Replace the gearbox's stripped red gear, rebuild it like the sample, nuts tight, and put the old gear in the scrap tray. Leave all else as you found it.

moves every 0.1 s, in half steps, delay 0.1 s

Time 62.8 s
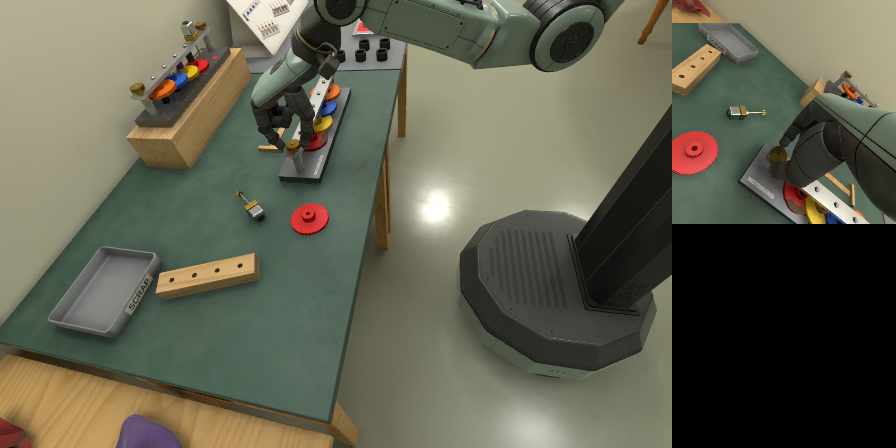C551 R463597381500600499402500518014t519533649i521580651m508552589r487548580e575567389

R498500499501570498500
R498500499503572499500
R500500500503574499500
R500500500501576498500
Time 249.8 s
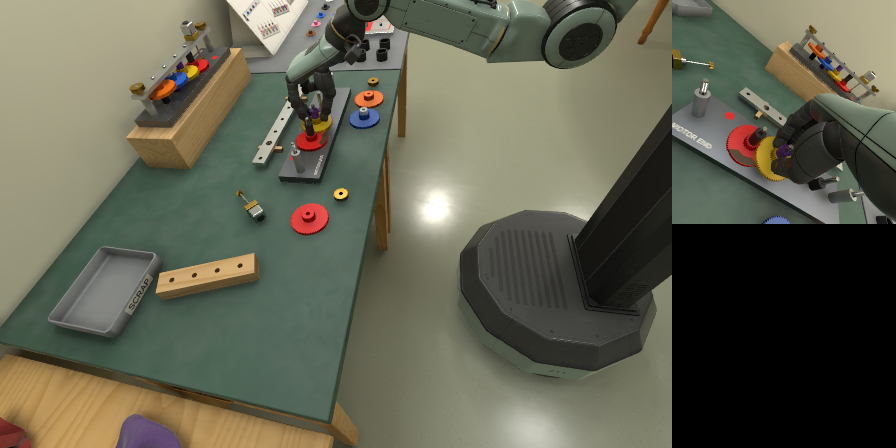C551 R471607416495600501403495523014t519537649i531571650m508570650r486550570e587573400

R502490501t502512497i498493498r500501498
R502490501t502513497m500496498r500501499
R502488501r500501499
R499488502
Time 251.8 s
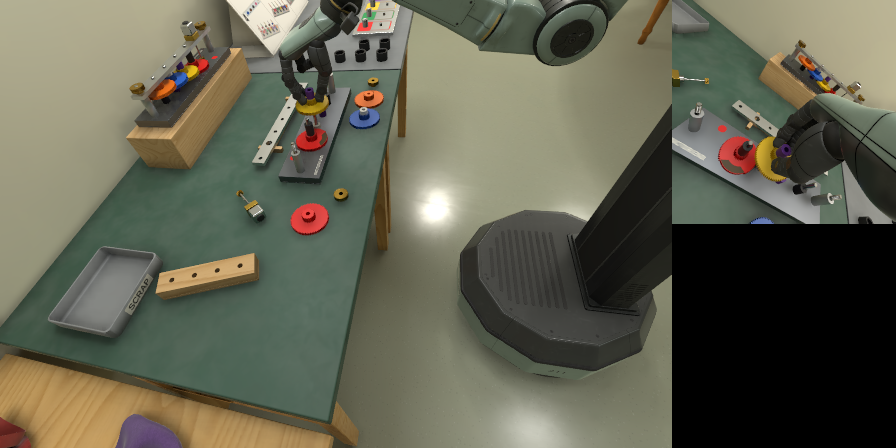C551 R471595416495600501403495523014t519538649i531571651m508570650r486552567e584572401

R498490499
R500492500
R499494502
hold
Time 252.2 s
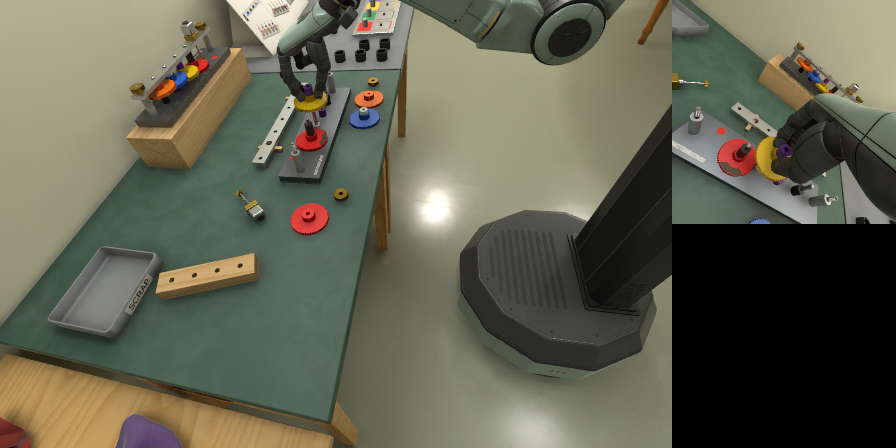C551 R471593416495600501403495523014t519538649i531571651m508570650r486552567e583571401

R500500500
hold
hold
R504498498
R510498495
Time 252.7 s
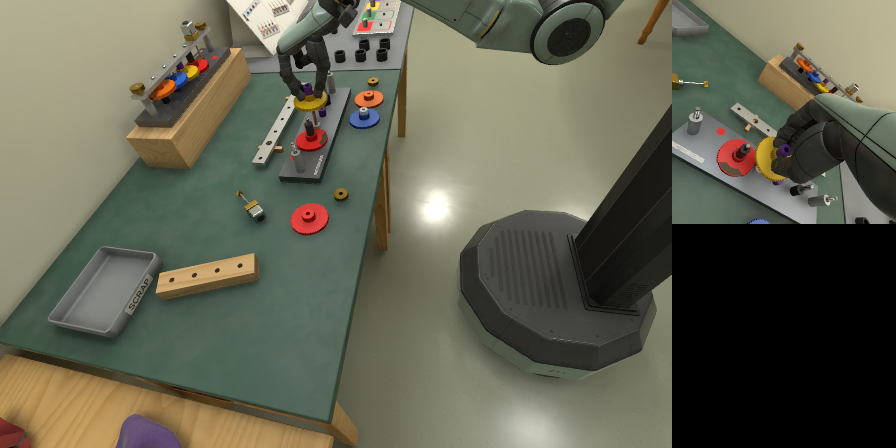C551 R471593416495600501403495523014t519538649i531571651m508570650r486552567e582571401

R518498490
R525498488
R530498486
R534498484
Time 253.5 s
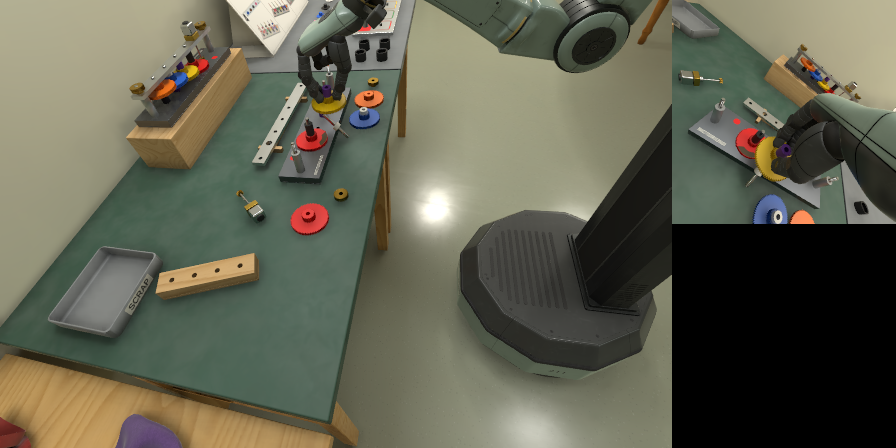C551 R482593411494600501403494523014t519538649i531571651m508570650r486552567e592575398

R530512486
R528516487
R522518488
R519524489
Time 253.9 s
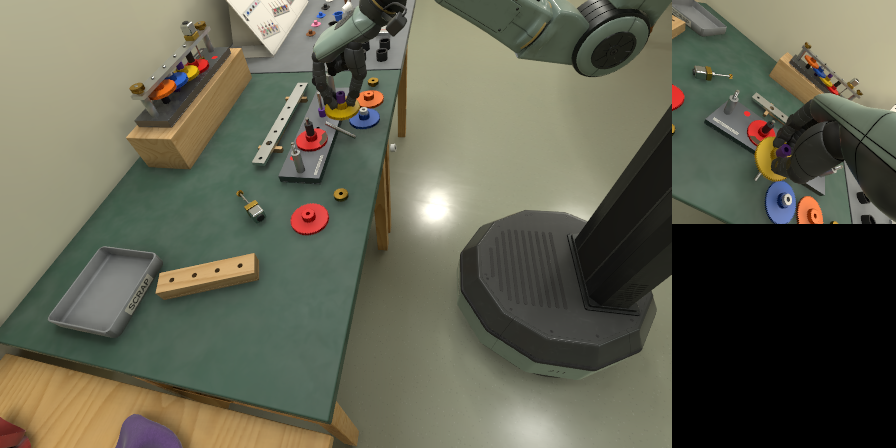C551 R489595407495600501403494523014t519538649i531571651m508570650r486552567e599577397

R517528489
R515530491
R512532493
R508534495
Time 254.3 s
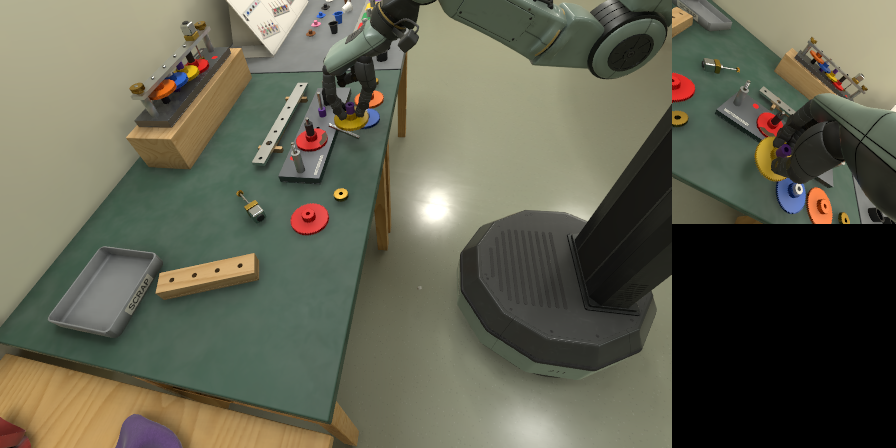C551 R492601405495600501403495523014t519538649i531571651m508570650r486552567e605578396

R507536500
R506536502
R504532501
R503526499500500500500
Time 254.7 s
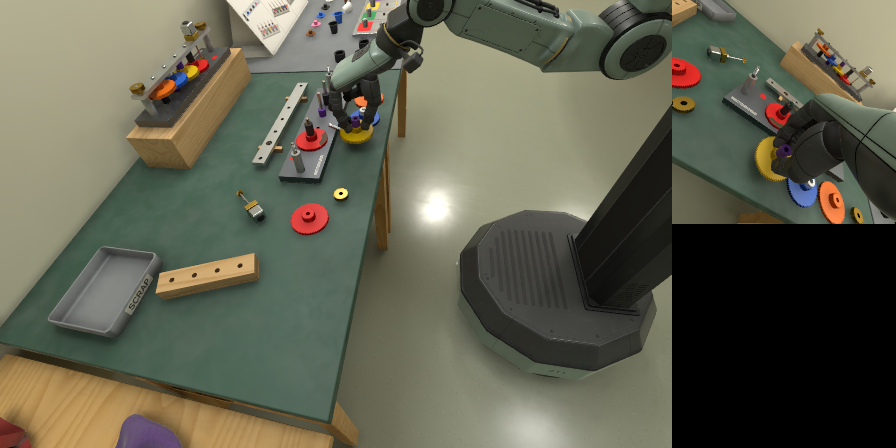C551 R494609404495600501403495523014t519538649i531571651m508570650r486552567e609579395

R503520499
R502518501
hold
hold
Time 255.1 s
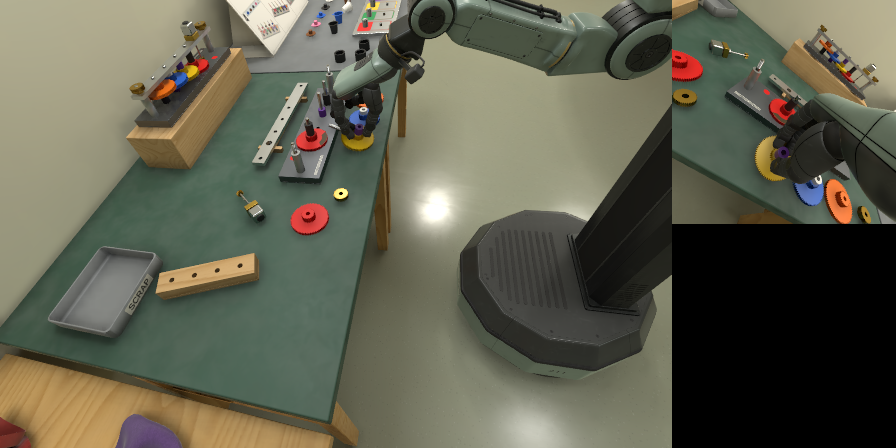C551 R494613404494600501403494522014t519536650i531569650m508569648r486552567e611579395

hold
R502514501t500514496m500498500
R502516501
hold
R500500500499500497500
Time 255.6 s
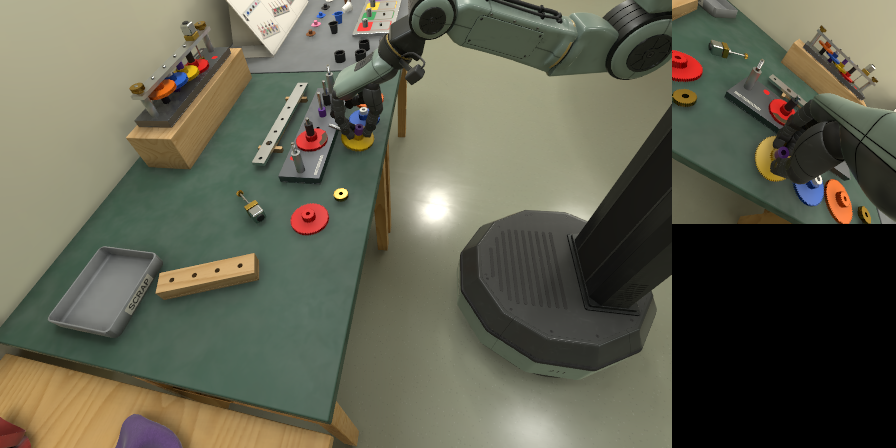C551 R494613404494600501403494523014t519536650i531569650m508569648r486552567e611579395

hold
R499502502
hold
hold
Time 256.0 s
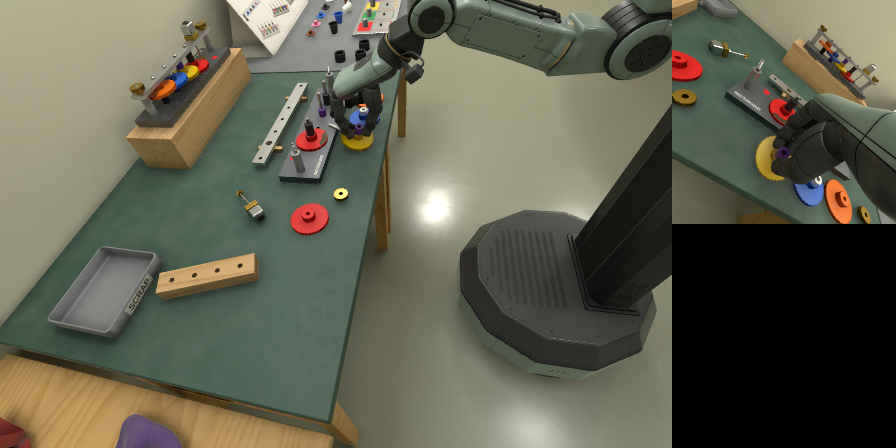C551 R494613404494600501403494523014t518537649i531570650m508570649r486552567e611579395

hold
hold
R500500500
hold
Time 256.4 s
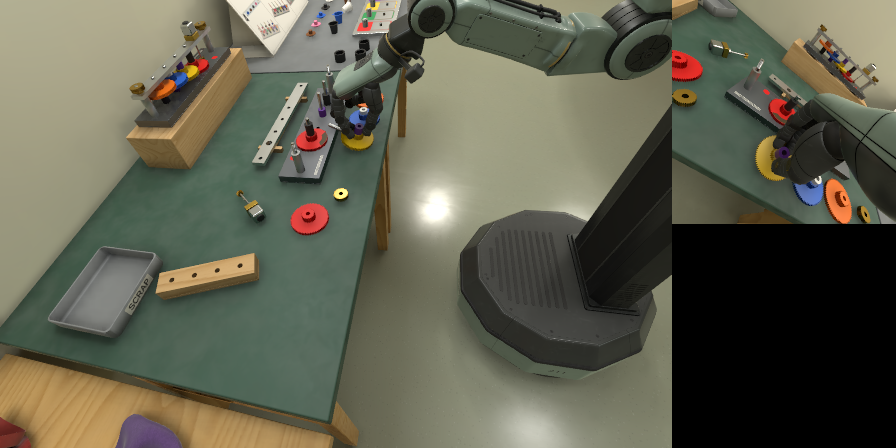C551 R494612404495600501403495523014t518537649i531570650m508570649r486552567e611579395

hold
hold
Rt502512497
R498502499t501506498i500497499m500498499
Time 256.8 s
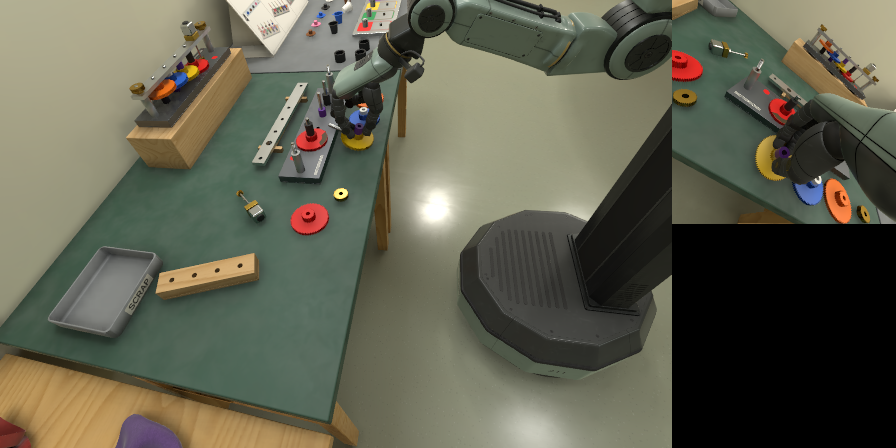C551 R494612404495600501403495523014t518538649i531570650m508571650r486552567e611579395

R498504499t500499500i500501500m500500499
Rm500501500
hold
Rt500499500i500501500m500502501
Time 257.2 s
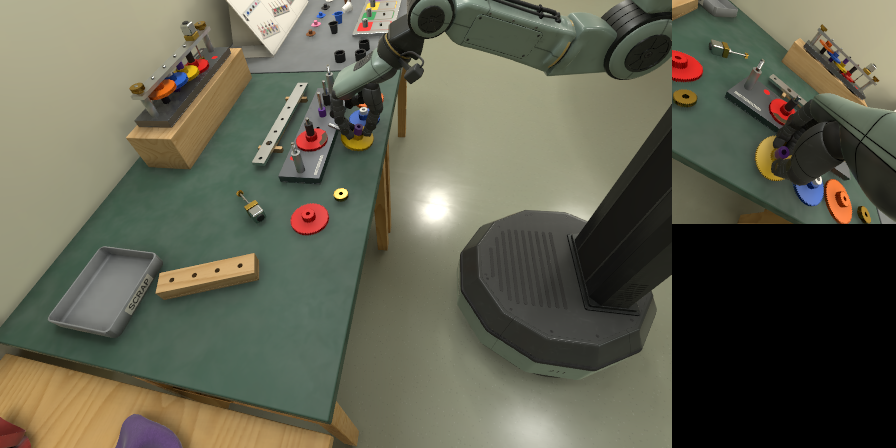C551 R494613404495600501403495523016t518536649i531570650m508571649r486552567e611579395

Ri500502500m500503501
Rt500495500i500507500m500507501r500499501
Rt501493500i500512500m500512501r500498506
Rt502496500i499513500m500513501
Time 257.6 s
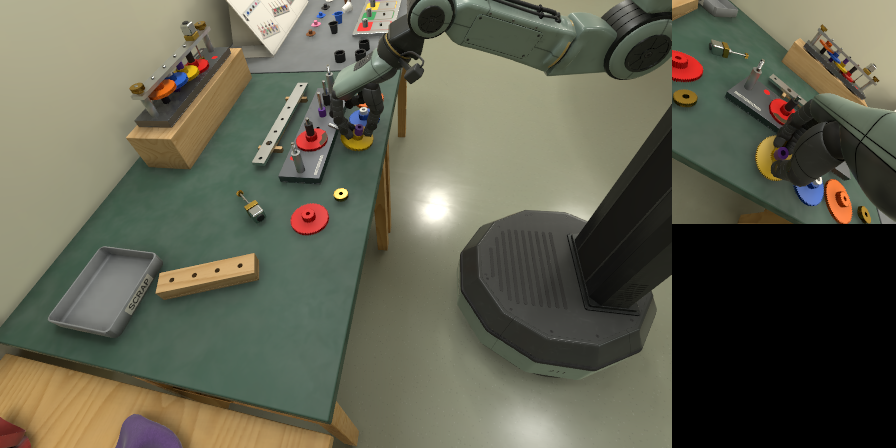C551 R494613404495600501403495523022t517533649i531574650m508573649r486551568e611579395

Rt502500499i499510499m500511501r500499507
Rm500508502r500499506
Rt500502500i500502500r500499506
Ri501498501m501505502
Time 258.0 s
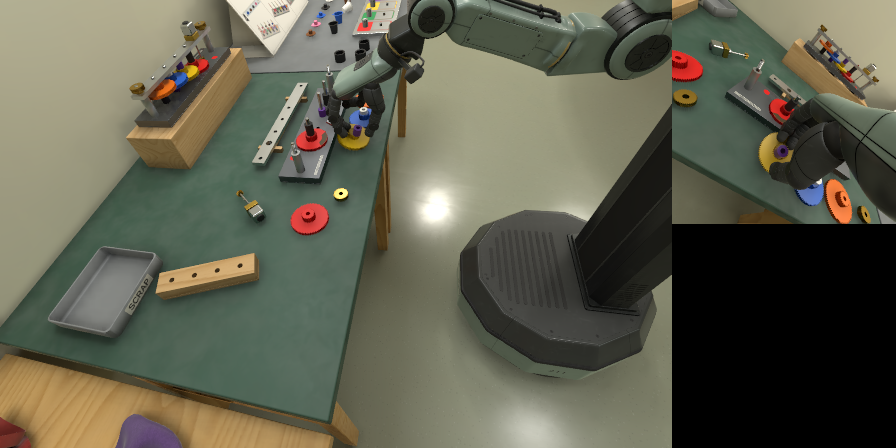C551 R494612404495600501403495523033t519531648i530585649m508582649r486549577e611579395

Ri501496501m501504502
Ri501495500
Rm500503502
Ri500498500
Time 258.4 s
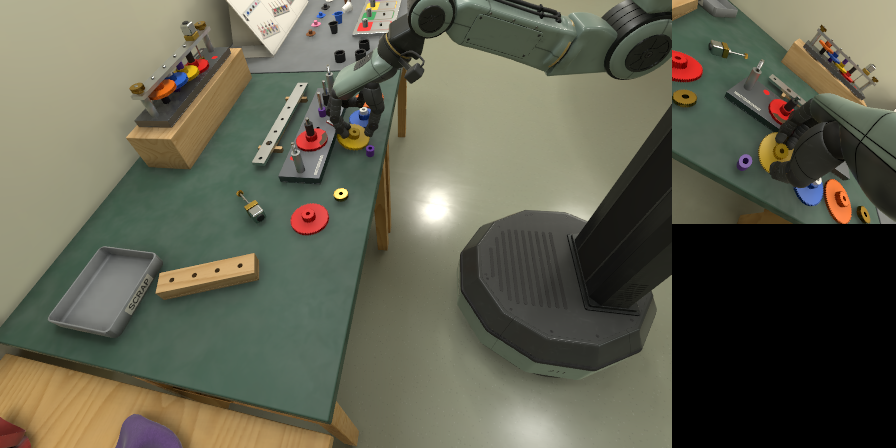C551 R494612404494600501403494523031t519532649i531581650m508582649r486549580e611579395

R500504500m500503503
R500498500
R498488499m501502502
R497476501
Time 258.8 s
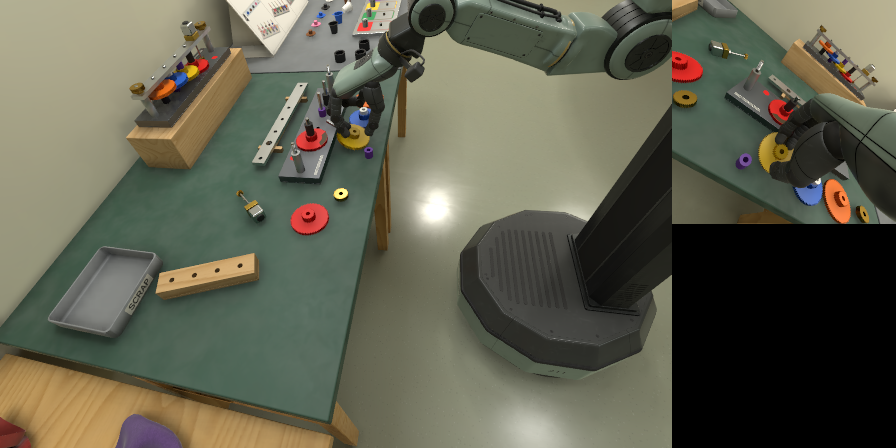C551 R494612404495600501403495523031t519532649i531580650m508583651r486549580e611579395

R499462502m500498499
R499452502m499497499
R500448500m499497499
R499448497m500498499
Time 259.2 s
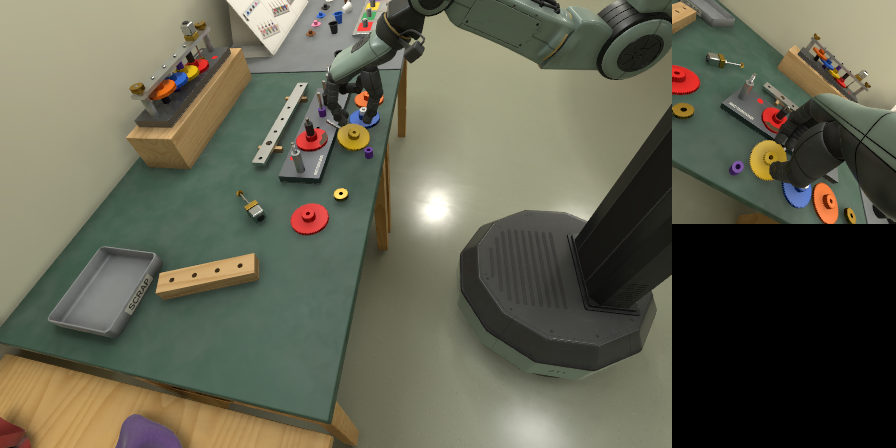C551 R494603404495600501403494523030t519532649i531580650m508582651r486549580e608579395

R498450496
R491458499501494498500
R486470500499488497500
R480484501498482499500
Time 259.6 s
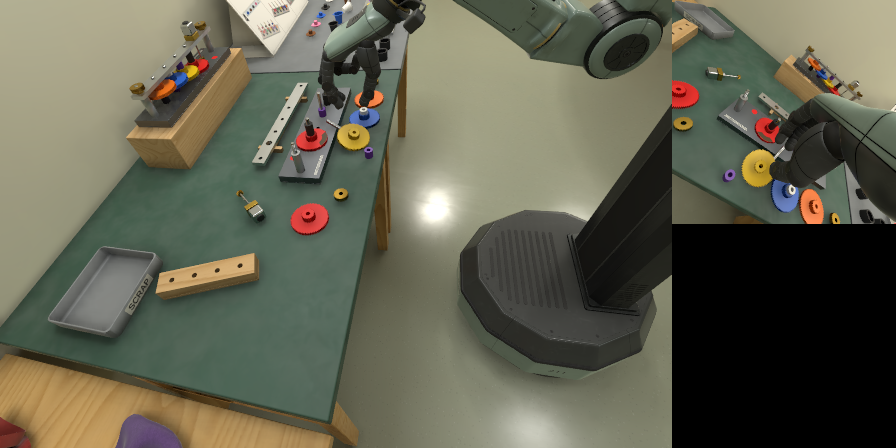C551 R493593404495600501402495520029t519532649i531580650m508580650r486549580e603578396

R476494504500476500500
R473498501500474500500
R471500500500474500500
R470500502500474500500
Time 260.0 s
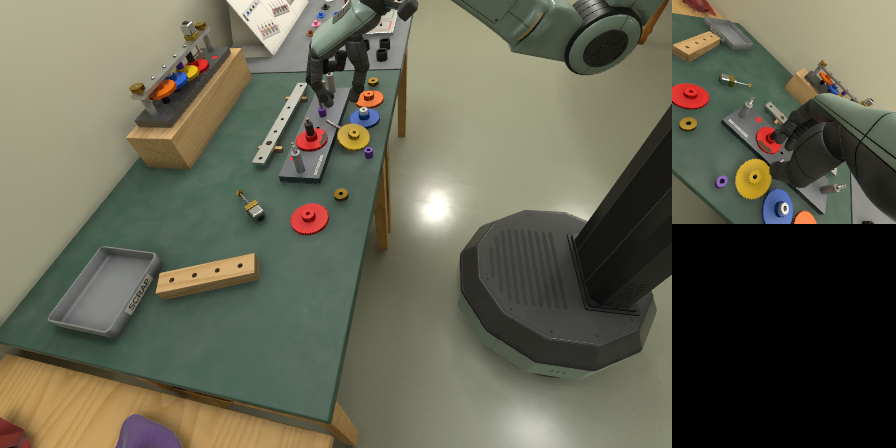C551 R487591404496600500400496501029t519532649i531580650m508580650r486549580e596576398

R470500502497476501500
R471500500497476501500
R473502501500474500500
R471502500500474500500
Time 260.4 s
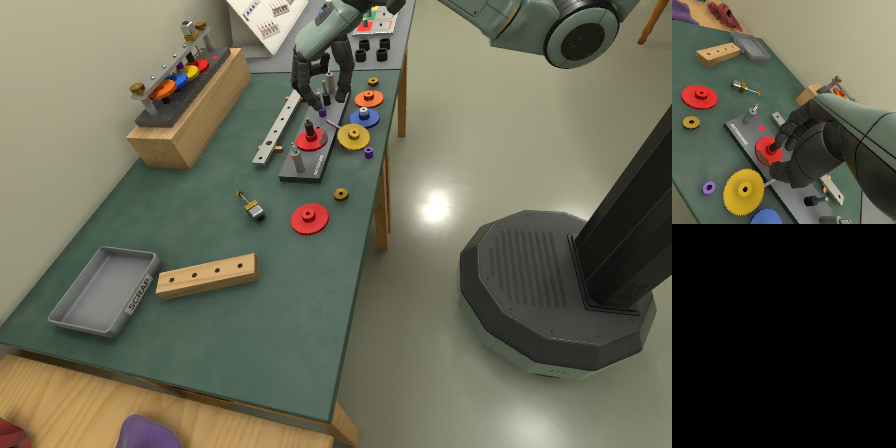C551 R480591404496600499402496482029t519532649i531580650m508580650r486549580e589574401

R468500501499474502500
R468500501499474502500
R469500499500474500500
R472502499500476500500
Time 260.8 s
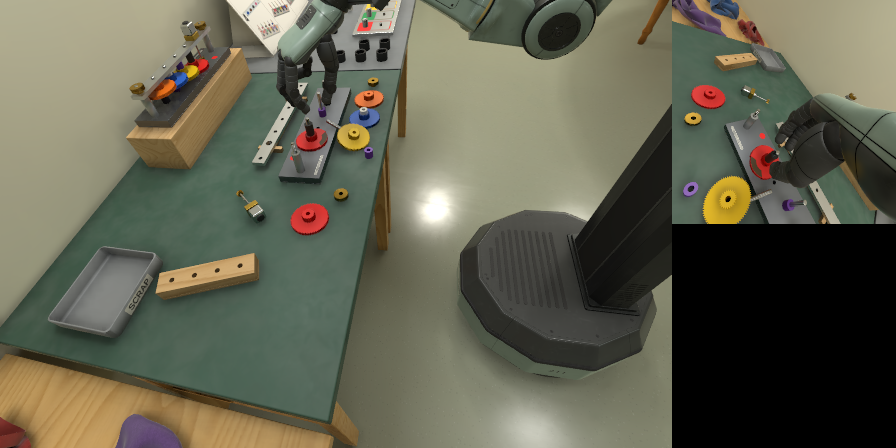C551 R473592404496600498408496462029t519532649i531580650m508580650r486549580e580570404

R473506497500476500500
R481518497500482500500
R488530500499492502500
R496542499499498502500
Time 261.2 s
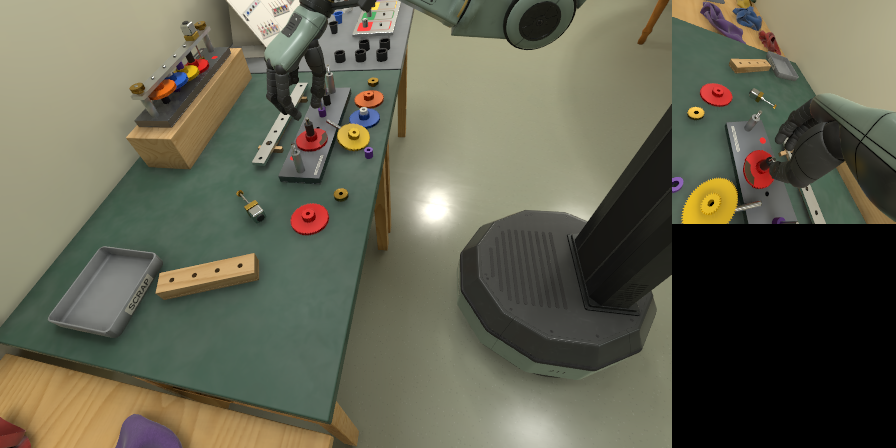C551 R468595404497600497415496448029t519532649i531580650m508580650r486549580e573566406

R500548500
R501548498500500500500
R501542498
R501532498
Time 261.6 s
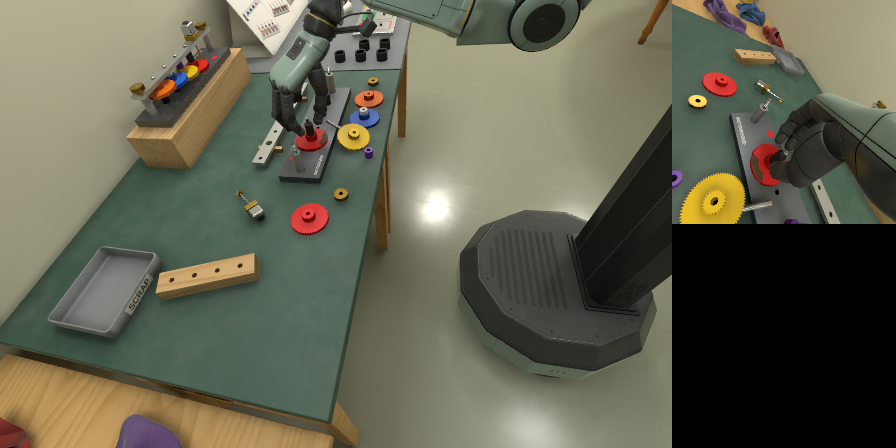C551 R468605404497600497415496447029t519532649i531580650m508580650r486549580e575567406

R502520501
R502510501
hold
hold
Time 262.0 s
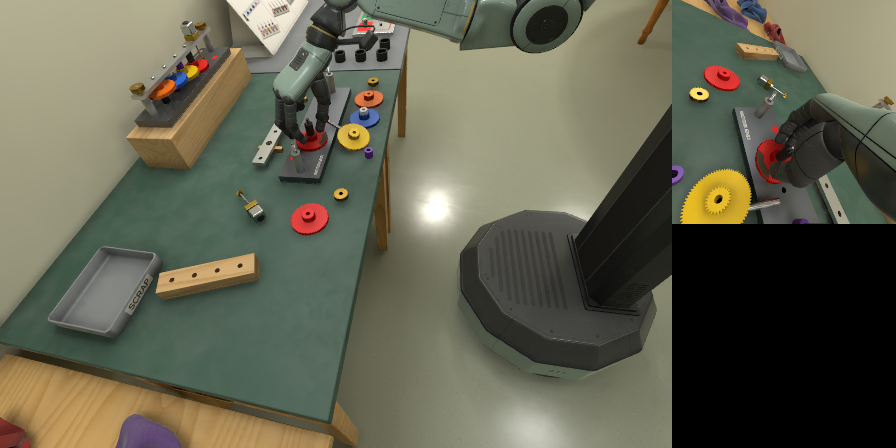C551 R468609404497600497415496447029t519532649i531580650m508580650r486549580e576567406

hold
R499502502t500502500i500499500m500499500
R499504504
R501504503i500499500
R500504500
